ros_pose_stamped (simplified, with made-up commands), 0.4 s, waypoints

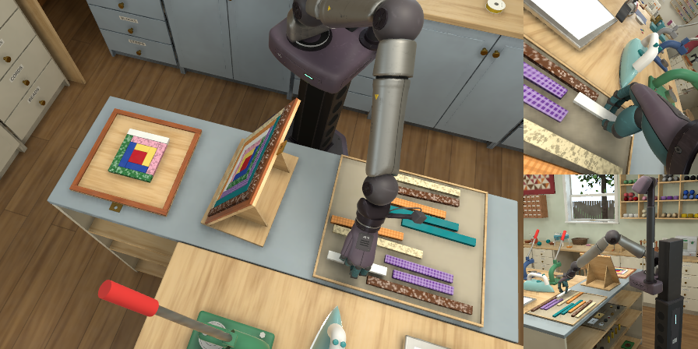R 465 537 919, 0 0 -100, 88 48 0, 17, tips 15 30 124, 24 63 126, 6 62 125, -10 40 59, -21 40 54. Base. Camera 819 525 1894, -33 -31 -89, -70 72 1
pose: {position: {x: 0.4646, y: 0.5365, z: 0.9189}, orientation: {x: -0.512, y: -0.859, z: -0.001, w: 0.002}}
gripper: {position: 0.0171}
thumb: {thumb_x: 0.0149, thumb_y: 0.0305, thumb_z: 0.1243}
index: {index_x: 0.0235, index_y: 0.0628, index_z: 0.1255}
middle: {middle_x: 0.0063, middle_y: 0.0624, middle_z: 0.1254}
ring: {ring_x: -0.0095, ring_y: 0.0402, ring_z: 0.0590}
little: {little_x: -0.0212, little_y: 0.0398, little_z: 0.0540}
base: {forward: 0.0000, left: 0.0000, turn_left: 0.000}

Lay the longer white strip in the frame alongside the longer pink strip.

pose: {position: {x: 0.4641, y: 0.5367, z: 0.9551}, orientation: {x: -0.512, y: -0.859, z: -0.001, w: 0.001}}
gripper: {position: 0.0022}
thumb: {thumb_x: 0.0164, thumb_y: 0.0434, thumb_z: 0.1213}
index: {index_x: 0.0228, index_y: 0.0571, index_z: 0.1243}
middle: {middle_x: 0.0055, middle_y: 0.0562, middle_z: 0.1233}
ring: {ring_x: -0.0105, ring_y: 0.0417, ring_z: 0.0561}
little: {little_x: -0.0212, little_y: 0.0408, little_z: 0.0520}
base: {forward: 0.0000, left: 0.0002, turn_left: 0.000}
